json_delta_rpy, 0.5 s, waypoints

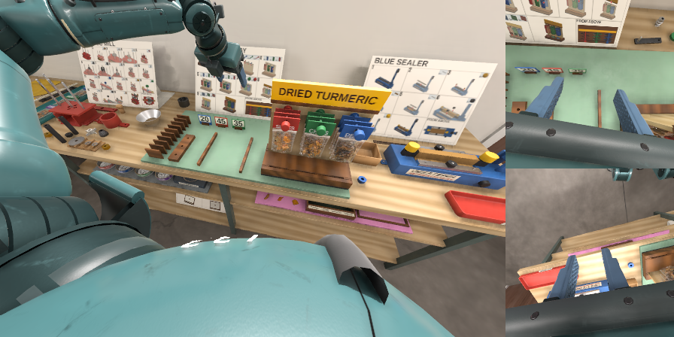R 357 -345 332, 0 0 -100, -18 98 0, 34. L 569 321 264, 58 5 -81, 3 -100 -4, 72. Base. Head 25 49. Camera 100 33 478, 59 27 -76, 42 -91 0

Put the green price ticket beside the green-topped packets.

{"right": {"position": {"x": -0.3, "y": -0.3, "z": 0.0}}, "left": {"position": {"x": 67.7, "y": 34.6, "z": -187.6}, "rotation": {"roll": -2.2, "pitch": -4.2, "yaw": 10.6}}, "base": {"forward": 0.1, "left": 0.0, "turn_left": 0.0}, "head": {"pan": 0.1, "tilt": -0.1}}
